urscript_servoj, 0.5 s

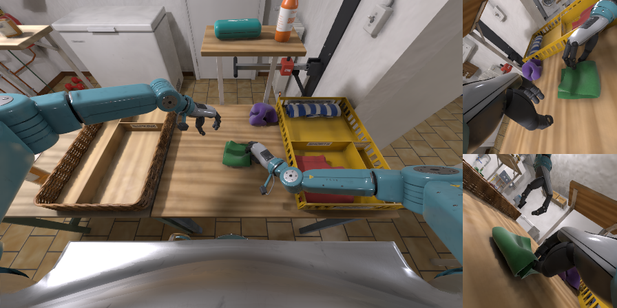R joints 54 41 -101 103 -47 -42 111, 481 -76 35, 51 30 -81, 69 42 59, 2, tips 15 39 123, 21 56 125, 4 56 124. L joints 84 35 -96 89 79 -40 1, 539 88 119, 0 0 -100, -58 82 -1, 39, tips 15 -20 124, 21 -74 125, 4 -74 125. Torso joints 339. Base. Head 0 57. Camera 127 0 582, 54 0 -84, 0 -100 0
servoj([0.9498, 0.7217, -1.7600, 1.7966, -0.8137, -0.7337, 1.9289]) # right
rq_move(249) # right
set_thumb([0.015, 0.039, 0.123]) # right
set_index([0.021, 0.056, 0.125]) # right
set_middle([0.004, 0.056, 0.124]) # right
servoj([1.4586, 0.6068, -1.6713, 1.5478, 1.3808, -0.6959, 0.0215]) # left
rq_move(150) # left
set_thumb([0.015, -0.020, 0.124]) # left
set_index([0.021, -0.074, 0.125]) # left
set_middle([0.004, -0.074, 0.125]) # left
set_torso([0.339])
set_base([0.000, 0.000, 0.0000])
set_head([0.0008, 1.0002])

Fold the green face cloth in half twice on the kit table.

servoj([0.9905, 0.7116, -1.7643, 1.8016, -0.7206, -0.7223, 1.8754]) # right
rq_move(192) # right
set_thumb([0.015, 0.025, 0.124]) # right
set_index([0.021, 0.069, 0.126]) # right
set_middle([0.004, 0.069, 0.125]) # right
